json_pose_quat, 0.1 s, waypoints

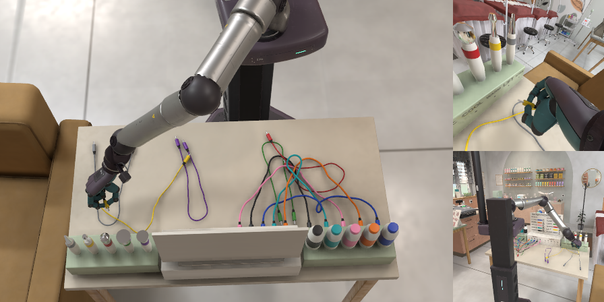R 370 -552 878, 36 5 -93, 13 -99 0, 0, tips 18 36 106, 19 55 107, 7 46 63, -10 43 56, -22 42 51. Base. Camera 1097 -319 2581, -44 8 -90, 22 98 -1
{"arm": {"position": [0.370, -0.552, 0.878], "rotation": [0.014, -0.981, -0.063, -0.185], "gripper": 0.000, "thumb": [0.018, 0.036, 0.106], "index": [0.019, 0.055, 0.107], "middle": [0.007, 0.046, 0.063], "ring": [-0.010, 0.043, 0.056], "little": [-0.022, 0.042, 0.051]}, "base": [0.000, 0.000, 0.000]}

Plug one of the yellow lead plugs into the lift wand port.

{"arm": {"position": [0.401, -0.584, 0.847], "rotation": [-0.017, -0.978, 0.087, -0.191], "thumb": [0.020, 0.055, 0.094], "index": [0.023, 0.037, 0.095], "middle": [0.007, 0.044, 0.063], "ring": [-0.010, 0.044, 0.056]}, "base": [0.001, 0.000, 0.000]}
